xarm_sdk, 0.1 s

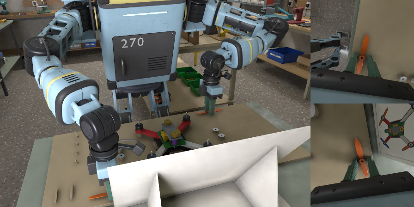R 619 -227 22, 0 0 -100, 100 0 0, 28. L 300 213 22, 0 0 -100, 100 0 0, 28. Base. Camera 1126 -220 525, -87 21 -45, 26 96 -4
right.set_servo_cartesian([618.5, -226.6, 22.4, 180.0, 0.2, 89.8])
right.set_gripper_position(214)
left.set_servo_cartesian([300.0, 213.1, 22.2, -180.0, 0.1, 89.7])
left.set_gripper_position(214)
base.move(0.0, 0.0, 0.0)

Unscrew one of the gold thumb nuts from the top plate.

right.set_servo_cartesian([619.0, -225.7, 33.4, 180.0, 0.2, 89.8])
left.set_servo_cartesian([300.1, 215.3, 34.2, -180.0, 0.1, 89.7])
